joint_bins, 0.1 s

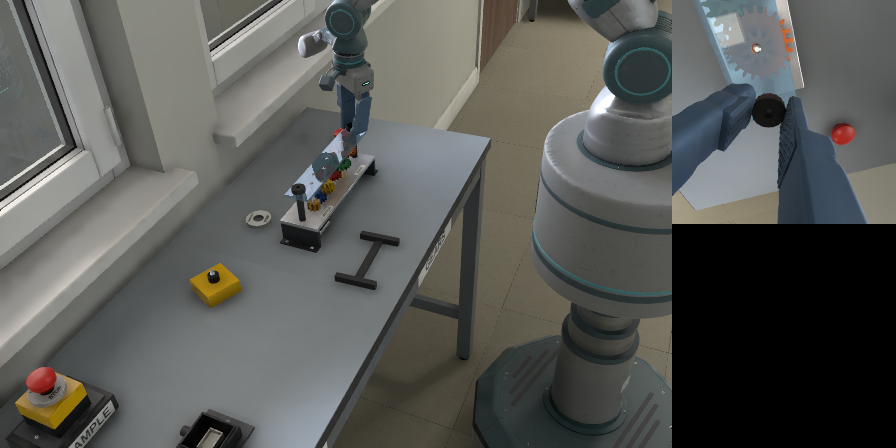R joints -20 37 105 -4 34 127, 560 180 129, 9 -1 -100, 97 -23 9, 26. Torso joints 170. Base. Camera -342 1108 858, 57 -55 -61, -73 -68 -8

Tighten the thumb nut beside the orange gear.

128 128 128 125 131 170 0 128 128 128 128
